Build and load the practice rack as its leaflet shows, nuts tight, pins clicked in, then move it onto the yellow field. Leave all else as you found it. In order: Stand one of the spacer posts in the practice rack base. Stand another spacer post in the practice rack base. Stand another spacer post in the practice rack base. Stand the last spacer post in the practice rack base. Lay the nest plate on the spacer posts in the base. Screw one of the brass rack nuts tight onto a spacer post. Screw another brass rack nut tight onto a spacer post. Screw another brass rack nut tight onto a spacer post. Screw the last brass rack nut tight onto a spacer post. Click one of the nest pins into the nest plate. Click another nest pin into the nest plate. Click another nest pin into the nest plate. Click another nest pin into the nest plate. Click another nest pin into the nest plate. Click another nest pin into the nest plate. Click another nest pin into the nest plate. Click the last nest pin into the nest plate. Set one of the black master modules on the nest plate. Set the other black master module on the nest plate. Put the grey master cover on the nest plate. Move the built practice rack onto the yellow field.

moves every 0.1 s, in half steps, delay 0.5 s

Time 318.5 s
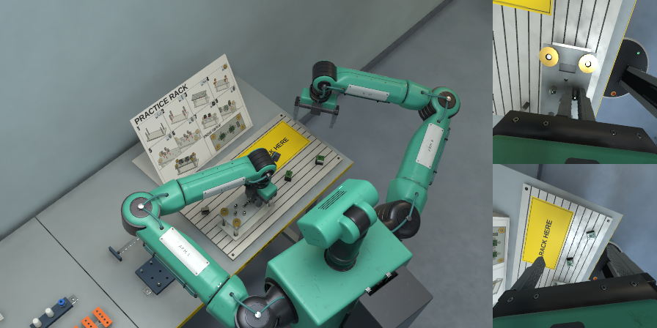C555 R572858543499600500597501475110e662820529 L525884479500600500572500430011e444825434

hold
L500504497
hold
L501504496
L500504494
L497504494
L497504497
hold
L499504499
hold
L499506501
L500506500
L501504499
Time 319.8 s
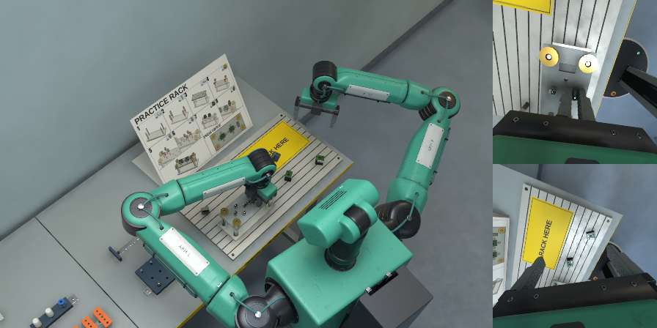C555 R572858543499600500597501475110e662820529 L525884479500600500572500430011e444825433

L503504500
hold
L503504497
L504504496
hold
L504504493
L502504491
L501504493
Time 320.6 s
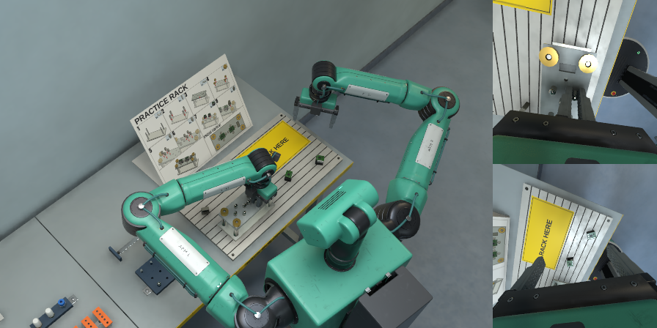C555 R572858543500600500597500475110e662820529 L525884479499600500572501430011e444825434

L500504492
L498504493
L497504492
hold
L494504492
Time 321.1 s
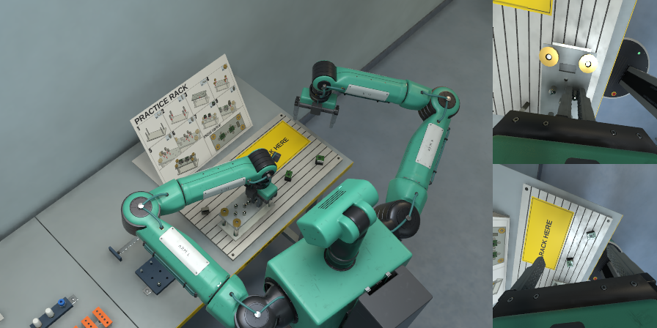C555 R572858543500600500597501475110e662820529 L525884479499600501572501430011e444825434

L494506495
L493506496
hold
L496504499
L497506500499498501500
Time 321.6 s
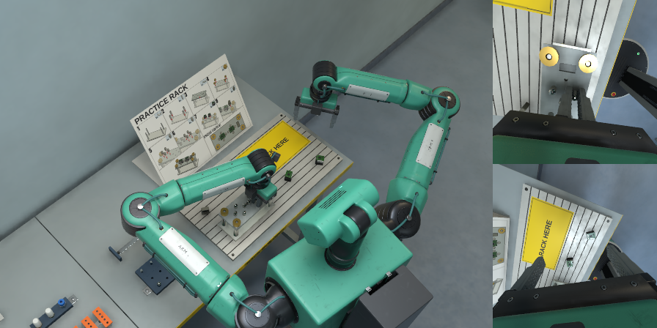C555 R572858543499600500597501475110e662820529 L525884479500600501572501430011e443825433

L500506500
L500504500
hold
L500504500
L501504501
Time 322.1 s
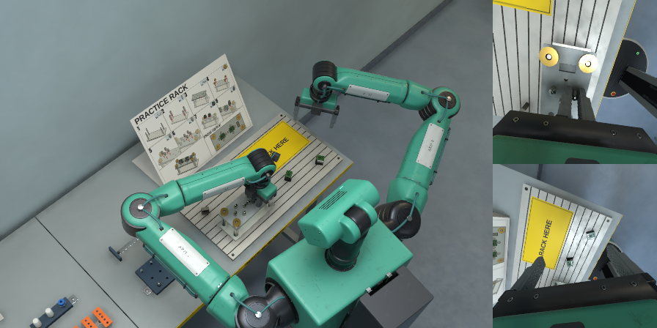C555 R572858543499600500597501475110e662820530 L525884479500600500572500430011e443826433

L503504503
L504504504
L506504503
L507504504
L506504500500500500500
L501498499
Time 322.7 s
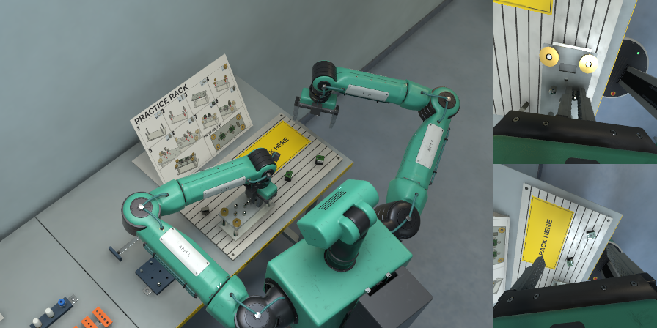C555 R572858543500600500597501475110e662820529 L525884479499600500572500431011e444825434

hold
hold
hold
hold
L500498497500500500500
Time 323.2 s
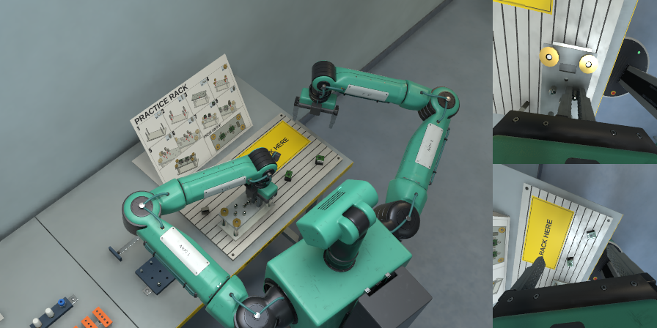C555 R572858543500600500597500475110e662820529 L525884479499600499572501431011e445825435

hold
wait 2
L500498497500500500514
L500498497500500500505
hold
hold
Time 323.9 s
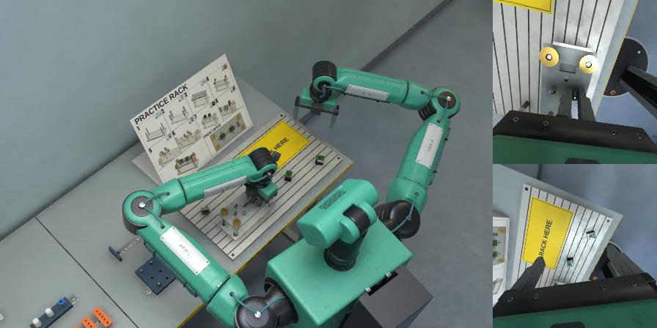C555 R572858543499600500597501475110e662820529 L525884479498600499572500431011e444825434

hold
L500494497501500499500
L501488499503500497500
L501488499503500497500
L500494497
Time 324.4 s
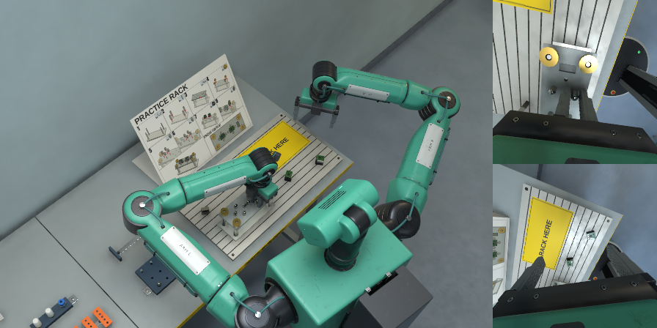C555 R572858543500600500597501475110e662820529 L525884479498600499572500431016e445825434

hold
L500498497500500500484
hold
hold
hold
hold
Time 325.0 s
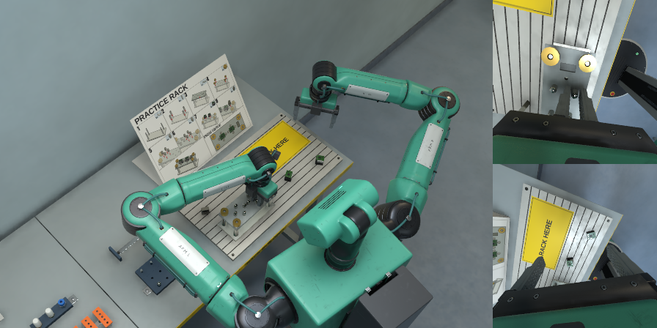C555 R572858543500600500597501475110e662820529 L525882480500600500572500431016e444824433

hold
L500504497
L500510497
L500514497
L500516497
L500514497
L500508497
L500502497
